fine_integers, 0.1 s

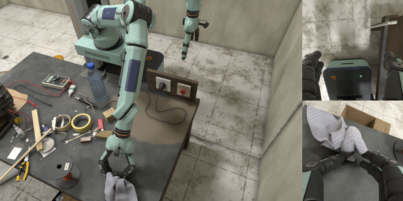R 457 -807 437, -1 -54 -84, -97 -21 14, 40, tips 0 -32 176, 15 30 178, -15 30 178. L 527 -76 596, 0 0 -100, 0 -100 0, 152, tips 0 92 177, 15 -91 178, -15 -91 178. Camera 776 -1068 1305, -30 59 -75, 91 41 -4
45670,-80676,43694,20893,-16248,4698,3971,0,-3190,17642,1517,3031,17773,-1517,3030,17773,52680,-7557,59593,31414,2,5,15230,0,9204,17655,1517,-9064,17800,-1517,-9063,17800

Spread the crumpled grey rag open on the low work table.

45729,-80869,43355,20913,-16238,4737,3999,0,-3203,17605,1517,3068,17782,-1517,3068,17782,52670,-7557,59596,31417,0,0,15230,0,9205,17655,1517,-9064,17799,-1517,-9064,17799
